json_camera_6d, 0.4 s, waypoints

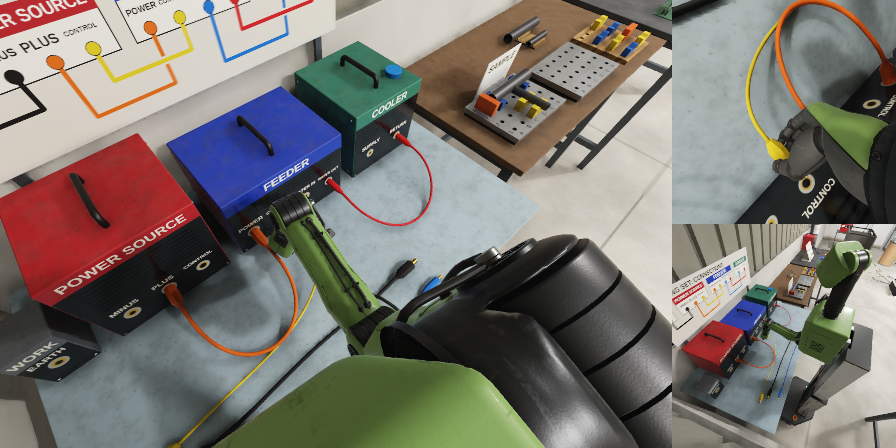R -97 29 834, 19 -20 96, -58 77 27, 18, tips 15 30 124, 24 63 125, 7 63 125, -10 43 56. Base. Head -33 58. Camera 800, 0 -53 -85
{"arm": {"position": [-0.097, 0.029, 0.834], "rotation": [0.793, 0.608, -0.029, -0.579, 0.769, 0.271], "gripper": 0.018, "thumb": [0.015, 0.030, 0.124], "index": [0.024, 0.063, 0.125], "middle": [0.007, 0.063, 0.125], "ring": [-0.010, 0.043, 0.056]}, "base": [0.000, 0.000, 0.000], "head": [-0.577, 1.013]}

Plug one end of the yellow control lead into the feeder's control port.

{"arm": {"position": [-0.120, 0.006, 0.850], "rotation": [0.806, 0.591, -0.040, -0.562, 0.785, 0.262], "gripper": 0.003, "thumb": [0.018, 0.059, 0.113], "index": [0.022, 0.049, 0.120], "middle": [0.005, 0.049, 0.119], "ring": [-0.010, 0.043, 0.056]}, "base": [0.000, 0.000, 0.000], "head": [-0.576, 1.013]}
